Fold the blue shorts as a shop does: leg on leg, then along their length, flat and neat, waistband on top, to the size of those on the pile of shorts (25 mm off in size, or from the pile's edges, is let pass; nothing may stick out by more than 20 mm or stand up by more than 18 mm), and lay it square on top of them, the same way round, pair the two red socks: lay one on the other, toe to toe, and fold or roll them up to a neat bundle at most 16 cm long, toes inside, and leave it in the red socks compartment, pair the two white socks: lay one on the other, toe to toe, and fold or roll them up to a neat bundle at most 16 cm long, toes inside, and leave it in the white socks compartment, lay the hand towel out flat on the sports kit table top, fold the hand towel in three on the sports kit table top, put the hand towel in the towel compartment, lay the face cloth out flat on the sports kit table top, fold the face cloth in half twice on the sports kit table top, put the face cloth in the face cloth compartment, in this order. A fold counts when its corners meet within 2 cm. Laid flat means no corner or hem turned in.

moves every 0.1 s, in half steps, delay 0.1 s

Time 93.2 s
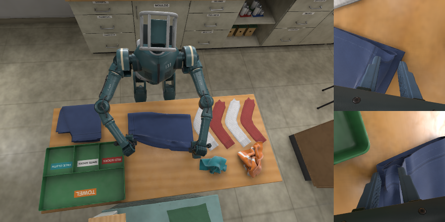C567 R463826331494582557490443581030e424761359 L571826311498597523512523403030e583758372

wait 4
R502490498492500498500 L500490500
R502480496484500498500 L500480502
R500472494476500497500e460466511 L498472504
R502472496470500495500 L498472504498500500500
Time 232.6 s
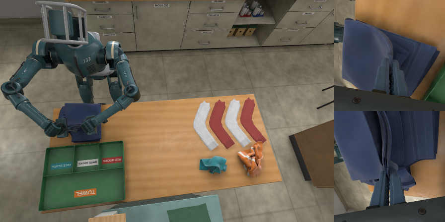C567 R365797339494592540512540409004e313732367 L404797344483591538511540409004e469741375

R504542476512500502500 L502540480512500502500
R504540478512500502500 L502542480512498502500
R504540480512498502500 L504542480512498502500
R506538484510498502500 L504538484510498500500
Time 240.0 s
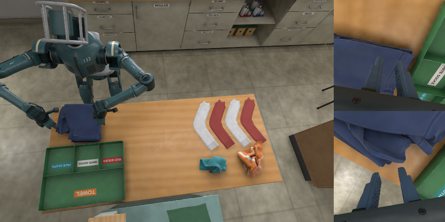C567 R341798340499600500580501440030e282726382 L418790347483599497512499401022e490733390

R502514496500468500500
R504516496500468498500
R504516498500468500500
R502516498500468500500
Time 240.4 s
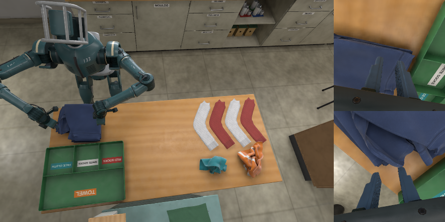C567 R342801340500600500592500460030e282728381 L418790347483599497512499401022e490733390

R502516498500468500500
R502518500500468500500
R504518500500468500500
R504520498500468500500
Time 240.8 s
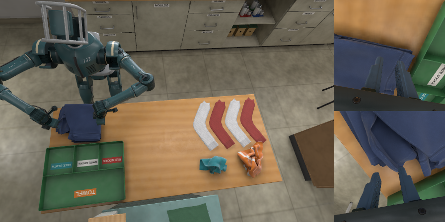C567 R342804339499600500598500480030e282730380 L418790347483599497512499401022e490733390

R502520496500468500500
R502520496500468500500
R504528498500476500500
R504536498500486500500e506510494
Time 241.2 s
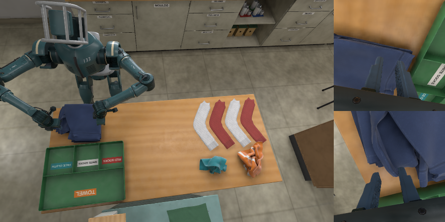C567 R343809338499600500600501507030e283733379 L418790347483599497512499401022e490733390

R502542500500494500500
R502546500500496500500
R502542500
R500530498500498498500
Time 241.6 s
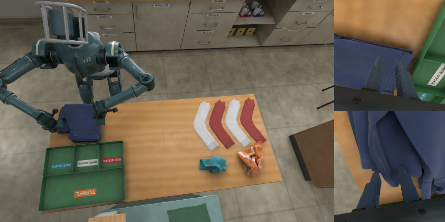C567 R344818338499600500599501512030e285736377 L418790347483599497512499401022e490733390

R500516500
hold
hold
R500502500500500502490
R500504500500500500490
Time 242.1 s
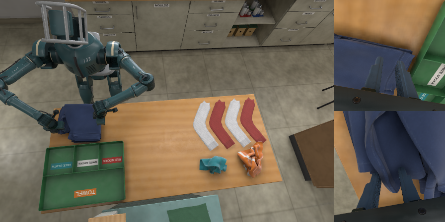C567 R344821338500600500599500512030e285739376 L418790347483599497512499401022e490733390

R500504500500500500490
R498502500500500500490
R500500500500500500490
R500500500500500500495
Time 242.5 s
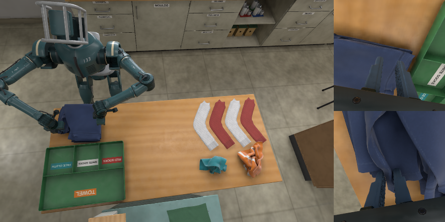C567 R344821338500600500599500512011e285739376 L418790347483599497512499401022e490733390

L500500500
R498502500
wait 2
R494500500500500496500
R488496502500500492500
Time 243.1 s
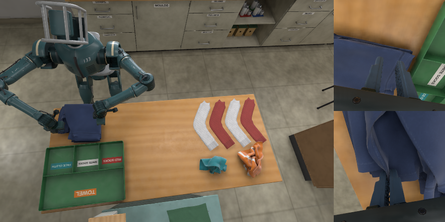C567 R344821338500600500599500513004e285739376 L418790347483599497512499401022e490733390

R484494500500500488500
R484492500500502486500
R482494500502502484500
R480496502504502482500
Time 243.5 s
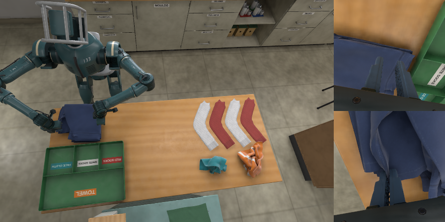C567 R341820338508600500599492512004e279740380 L418790347483599497512499401022e490733390

R480498504504502480500
R482498506502504480500
R482498508504504480500
R482496510504504480500
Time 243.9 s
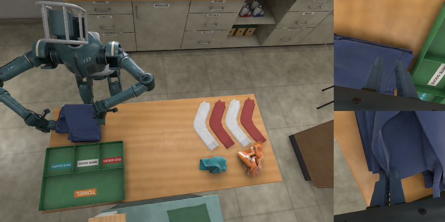C567 R337819339522598502597478510004e272743386 L418790347483599497512499401022e490733390

R482496510504504480500
R484496512504504480500
R484498510504504484500
R488500506502504488500
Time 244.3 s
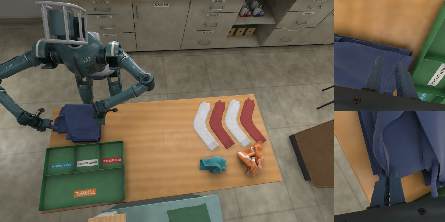C567 R334819342536593504593464506004e265746393 L418790347483599497512499401022e490733390

R494500502
hold
hold
hold
R500500494500498496500
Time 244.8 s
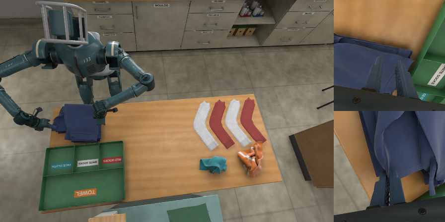C567 R332819343541591504591459504004e263747396 L418790347483599497512499401022e490733390

R500500488500496492500
R500502484500494488500
R500504482500494486500
R500504480500494484500
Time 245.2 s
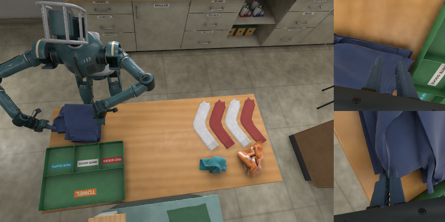C567 R332819341545589505589455506004e263748395 L418790347483599497512499401022e490733390

R500502482500494484500
R502502486500496486500
R502500490500498490500
R502500494
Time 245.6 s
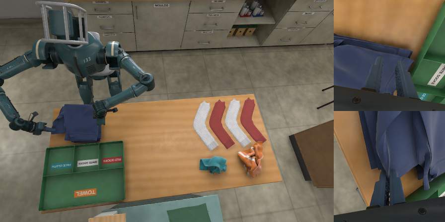C567 R333820337555583507583444510004e264752394 L418790347483599497512499401022e490733390

hold
hold
hold
R500500500498500500522
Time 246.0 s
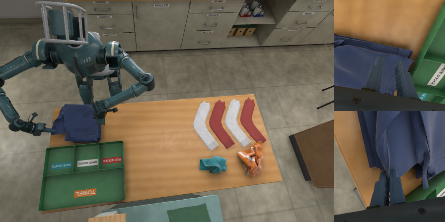C567 R333820336557582507581443510004e264752394 L418790347483599497512499401022e490733390

hold
hold
hold
hold
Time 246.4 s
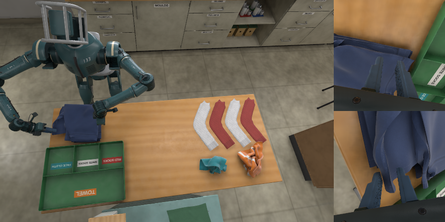C567 R333820336557582506581443510026e264752394 L418790347483599497512499401022e490733390

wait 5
R494490500500500508500
R488478500500500518500
R486468500498502524500e504460496 Le500500500
R488464502498506528500e506456494
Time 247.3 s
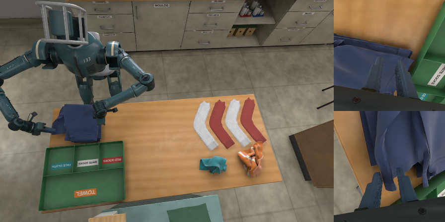C567 R332817336552585506585448510026e264750394 L418790347483599497512499401022e490733390

R494462506502516524500
R498462508504526518500
R498464510504530514500
R500466512506530514500
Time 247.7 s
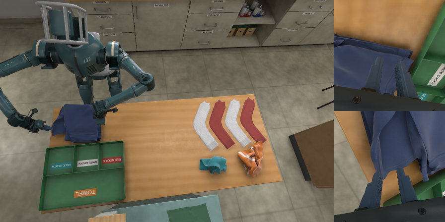C567 R330810337537593502593463500026e264742394 L418790347483599497512499401022e490733390

R500468516506530514500
R498468518506530514500
R496470520506530514500
R496474522506530514500
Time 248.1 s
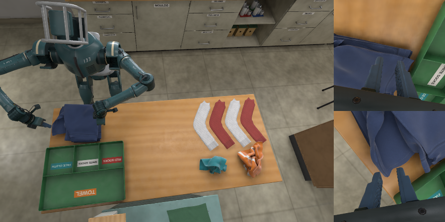C567 R329802340528596499594473478026e264737396 L418790347483599497512499401022e490733390

R498476524504530514500
R498476526504530514500
R496478530506530514500
R498478534506530514500
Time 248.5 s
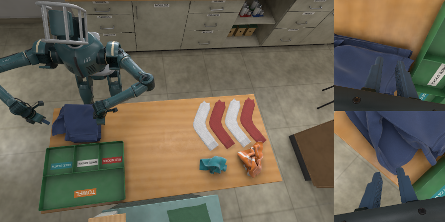C567 R329797346517598497588483456026e264733397 L418790347483599497512499401022e490733390

R500478536506530514500
R500480536504530514500
R498486536504528512500e504478504
R496490532504524510500
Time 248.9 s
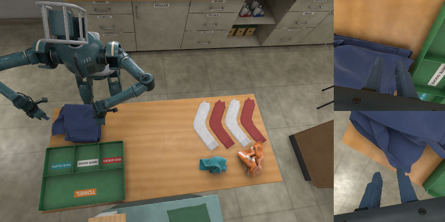C567 R328792353506600498578494437026e264729398 L418790347483599497512499401022e490733390

R498492526504518508500
R500496522504514506500
R500498512502508504500
R500500504
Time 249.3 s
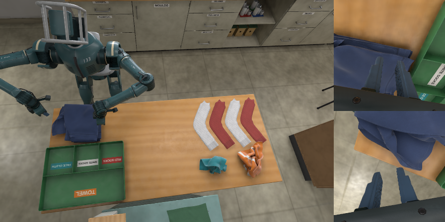C567 R328790359500600500568500427026e265726398 L418790347483599497512499401022e490733390

hold
hold
R516502484502508500524 L492500490502500500528
R532502466502516500500 L484502480
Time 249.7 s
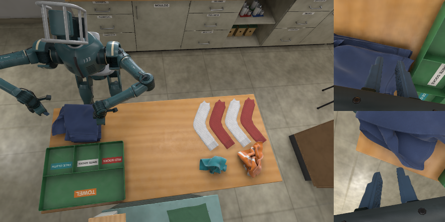C567 R328790360499600500567501425026e265726398 L418790347483599497512499401022e490733390

R544504446500522500500 L476506470504500498500
R549506436498526500500 L472508466
R552510438500528500500 L472514468504500498500e462500472
R552512442500528498500 L474520470504500500500e462500474
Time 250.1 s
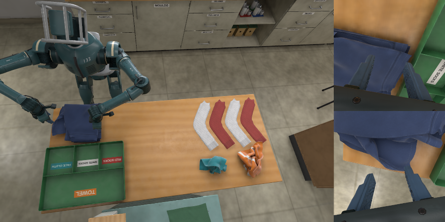C567 R337792348499600501553501415050e274724389 L413791340485599500512502401050e484733385

R550514444498528498500 L474524470504500500500e462508474
R548516448498530500500 L476524472504500498500
R546518452500530500500 L478524476504500498500
R544522456500528500500 L478526476504500498500
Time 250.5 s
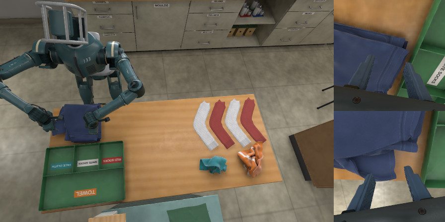C567 R348795337499600501533501406050e287724379 L407796334486599504512505401050e476735379

R542532460506522502500 L478530478504500500500
R540544468512516502500 L476536480506500500500
R534552476514512502500 L480538482506500500500
R528552480512510502500 L482540488506500498500
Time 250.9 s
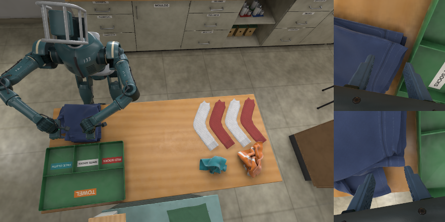C567 R357802329499600508519508402050e300729371 L403803330486599508512510401050e468739375

R524546486510510502500 L488536490506500500500
R520536490506508502500 L492528492504500500500
R512520494 L496516496
hold
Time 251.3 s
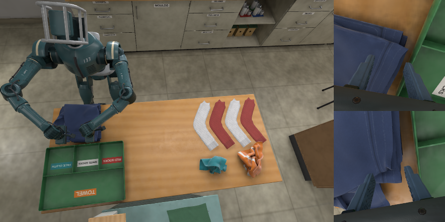C567 R361811326498599515512515402050e309736367 L400810328487598512512514402050e462744372

R500500500500500500500
hold
hold
L500500500500500500494
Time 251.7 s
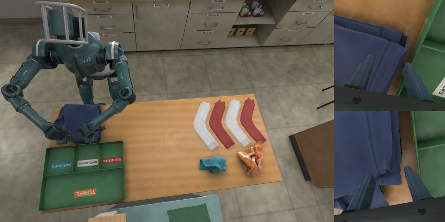C567 R362812326498599515512515402050e310737367 L400810328487598512512513402050e462744372

R500504500498500500500 L500504498
R500508500 L500510498
R500510498496500500500 L500512498
R500510498 L500512498
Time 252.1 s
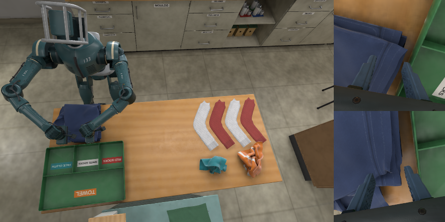C567 R362813326498599514512514402050e310737367 L400812328487598511512513402044e462744372

R502510498496500498500 L500512498
R502510498e502496500 L500512498498500500500
R502510500496500500500e502496500 L500512496
R504508498496500500500e500502500 L500512496
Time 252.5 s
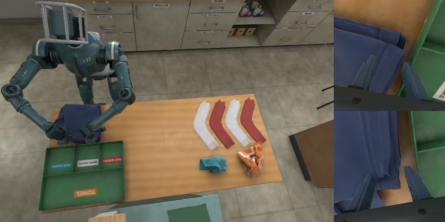C567 R362815326499599511512511401050e310737367 L400814327487599511512512401044e462746372

R504510498496500500500e500504500 L500512496
R502510498 L500512496
R504510500496500500500 L500512498
R502510498 L500512498
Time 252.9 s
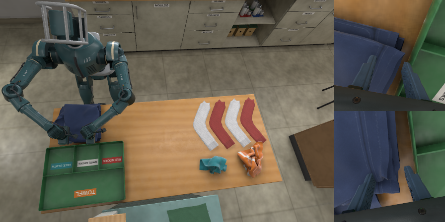C567 R363817325499600509512509401050e310738367 L400817326487599511512512401044e461747372

R502510498498500498500 L500512500498502500500
R502508500498500498500
hold
hold
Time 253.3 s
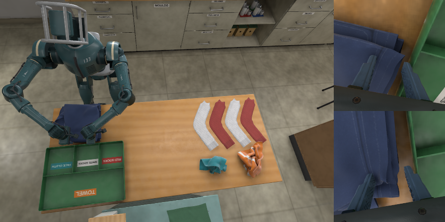C567 R363819325499600507512507401050e310739367 L400819326487599510511511401044e461748372

hold
L500502500
R500504500 L500504500
R500506500 L500506500
R500508500 L498508500
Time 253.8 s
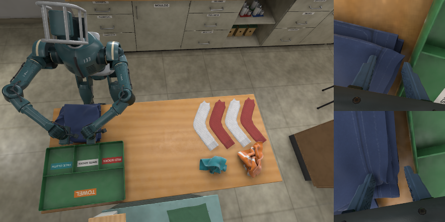C567 R363819325499600507512507401050e310739367 L400819326487599510511511401044e461748372

R500508500 L498508500
R500510502 L498508502
R500508502 L498508502
R500508500 L498508502
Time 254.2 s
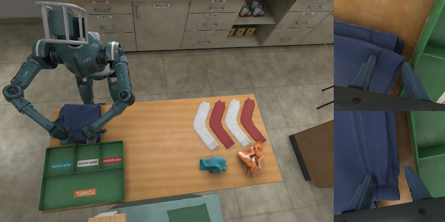C567 R363821326499600507512507401050e310740367 L400821326487599510511511401044e460749372

R500506500 L500506500
R500504500 L500504500
hold
L500502500
hold
R500504500
R500506500 L500504500
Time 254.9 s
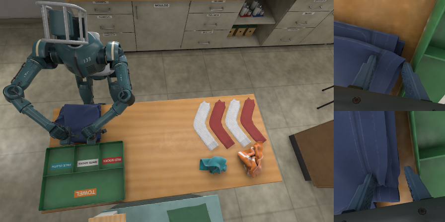C567 R363822325499600507512507401050e310740366 L399822327487599510511511401044e460750372

L500506500
R500506500 L500506500
R500508500 L498508500
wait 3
R500508500500500500460 L500508500500500498490
R500508500500500500460 L500508500500500498490
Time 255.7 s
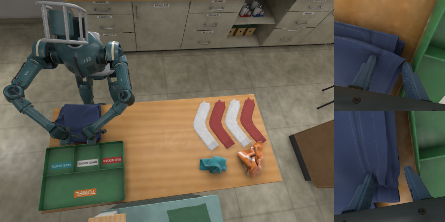C567 R363822325499600507512507401049e310740366 L399822327487599510511512401044e460750371

R500506498498500500460 L500508500500500500490
R500508496498500500490 L500508498498498500490
R498508494498500500490 L500508496498498500490
R498508494498500500491 L502510494498500498490
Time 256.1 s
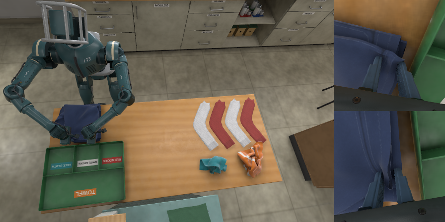C567 R363821326499600507512507401023e310740366 L399822327487599510511512401025e460750372

R498508500500500500490 L502508494500500498490
R498510496498500500491 L502510496500500500491
R500510494498500500494 L502510496498500500492
R498508496500500500494 L502510500498500498495
